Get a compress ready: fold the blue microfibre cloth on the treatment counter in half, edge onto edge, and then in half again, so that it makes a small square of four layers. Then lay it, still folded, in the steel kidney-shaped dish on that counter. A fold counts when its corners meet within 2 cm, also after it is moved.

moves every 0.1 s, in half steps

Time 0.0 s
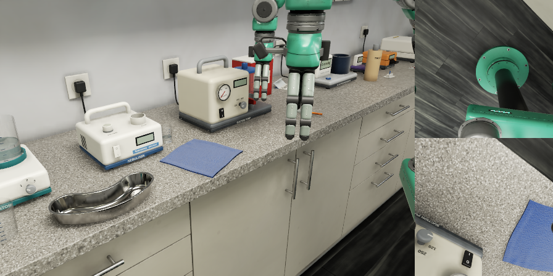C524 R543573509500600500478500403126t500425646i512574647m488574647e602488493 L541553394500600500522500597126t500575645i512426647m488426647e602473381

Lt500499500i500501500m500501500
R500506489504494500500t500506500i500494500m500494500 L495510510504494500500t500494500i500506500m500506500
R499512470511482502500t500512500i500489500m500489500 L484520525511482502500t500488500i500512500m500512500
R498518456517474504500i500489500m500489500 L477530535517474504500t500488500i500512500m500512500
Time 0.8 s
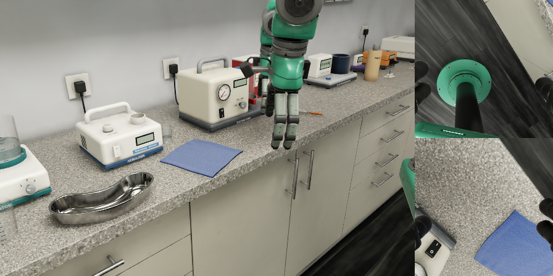C524 R542579495493598518505519402100t500442646i512559647m488559647e605488475 L533563407493598518493481598099t500558646i512442647m488442647e598476380

R493524455519472505500t500505502i500490501m500490501 L475538542522470507500t500494502i500511501m500511501
R496528456519472504500t500500499i500498500m500498500 L473544547522470507500t500500499i500501500m500501500
R492530458519472505500t500506500i500496500m500496500 L467554553522470507500t500494500i500504500m500504500
R491532461519472505500t500513500i500491500m500491500 L463566559522470507500t500501498i500496499m500496499
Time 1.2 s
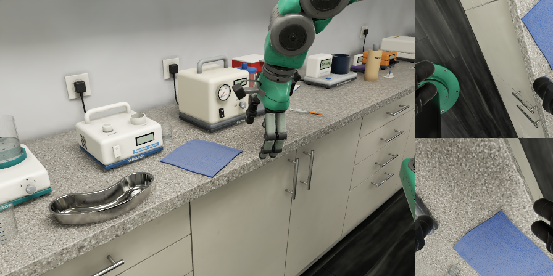C524 R541585487484594530524533409093t500444646i512554647m488554647e608491461 L527573417484594530474467591092t500556646i512447647m488447647e594481381

R487536462519472505500t500501500i500500499m500500499 L459572561522470507500t500501499
R486538465519470505500t500497499i500504499m500504499 L459576561522470507500
R487542466517470506500 L461576560520470507500t500501500
R488544468517472504500t500496499 L461576560521470509500
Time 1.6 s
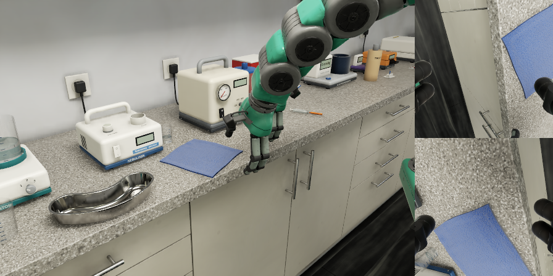C524 R538593480474589538541546421094t500444646i512555646m488555646e609497448 L518589430474588539457453577097t500558645i512444646m488444646e586489384

R485542467519472504500i500502500m500502500 L463576559520470507500
R484542470519474505500 L468566551517474506500
R488540475517476504500 L475548540513480506500
R490528480510482503500 L486530525508488505500
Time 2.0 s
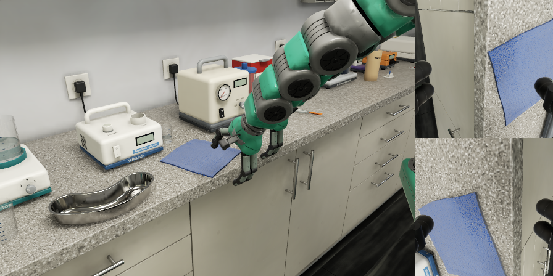C524 R534601474464582544552557436096t500443645i512556646m488556646e609505436 L511601440464583543447444564097t500558645i512444646m488444646e577499388

L494514511
R499502496501498502500
R500500500
hold
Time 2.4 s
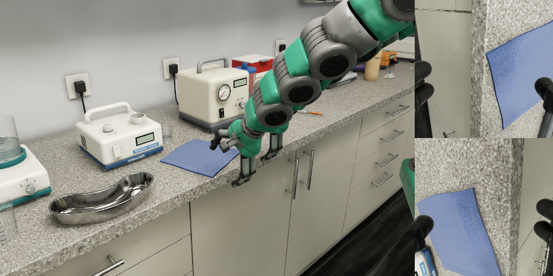C524 R534602473463582544553558438096t500443645i512556646m488556646e610507434 L511602440463582544447443563097t500558645i512444646m488444646e576500387

R494512502 L496510506
R482528503 L492528514
R472546504 L488546520
R465556505 L486554525
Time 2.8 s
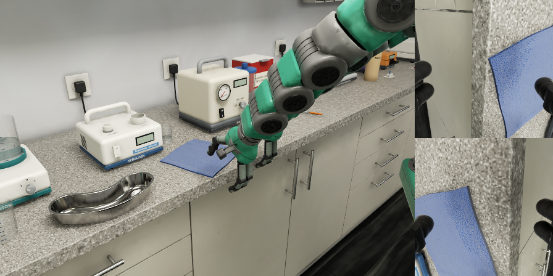C524 R530609474463582544553557437096t500443645i512556646m488556646e605511434 L509609443463582543447443563097t500558645i512444646m488444646e572504389

R468556506498498501500 L488554524
R478550504 L491550514
R488544502 L494544507
R494538502 L498538505
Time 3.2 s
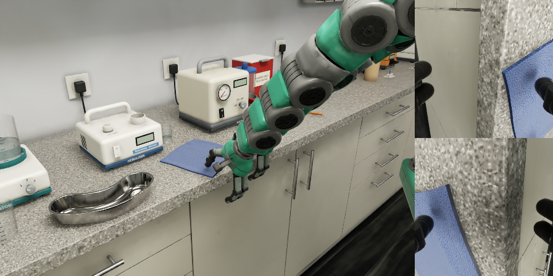C524 R525619475463582543553557438096t500443645i512556646m488556646e597519434 L508619446463582544447443563097t500558645i512444646m488444646e564512391

R499526503 L499526503
R500512500500500500500
hold
R500500500
hold
L500502500
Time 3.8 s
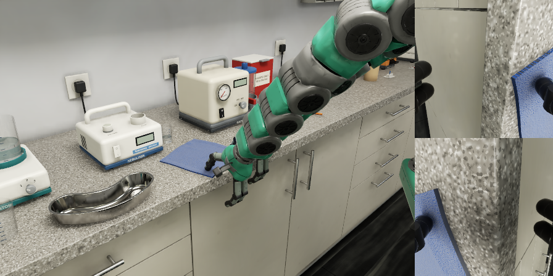C524 R525622475463582543553557438097t500442645i512556646m488556646e596521434 L507621446463582544447443563097t500558645i512444646m488444646e562514390

R500502500
R500504500
R500506500 L500502500
hold
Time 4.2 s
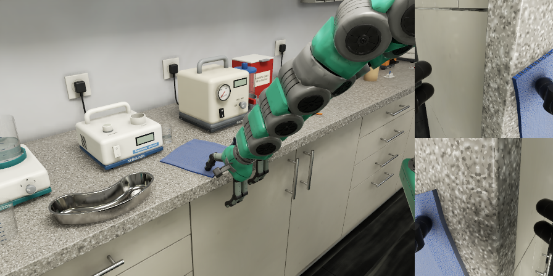C524 R526622475462582544553557438098t500441645i512556646m488556646e596521434 L507622446463582544447443563097t500558645i512444646m488444646e562515390

R500504500 L500502500
R505504496 L501502497t500499500
R512504487t500503501 L504502494
R516504481 L507502491502498499500
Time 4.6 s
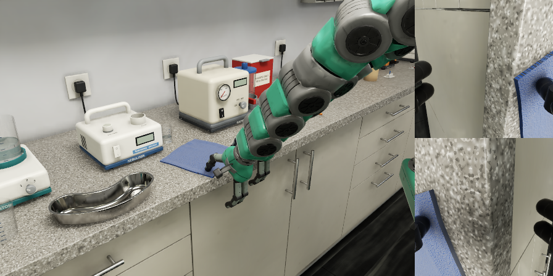C524 R527622474462582544553558438100t500439645i512556646m488556646e597522432 L508622446463582544447443563098t500558645i512444646m488444646e562515390

R520504479t500505501 L507502491
R520502479t500506501 L507504491500500500500
R521502481t500507501 L507504491
R520504479t500508501 L509502490t500497501
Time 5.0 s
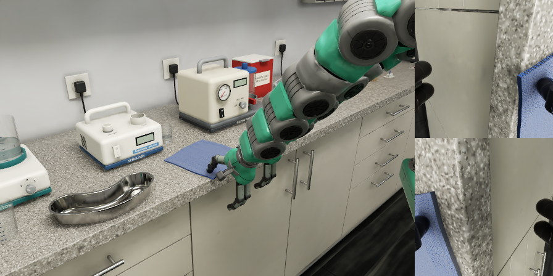C524 R530623469462582544553558438100t500439645i512556646m488556646e601521428 L509622444462581544447442562098t500559645i512444646m488444646e563515387

R520504479t500508501 L509502490
R520504479t500509501 L506504489
R520504479 L506504489t500496501
R520504479t500510501 L506502489t500495501
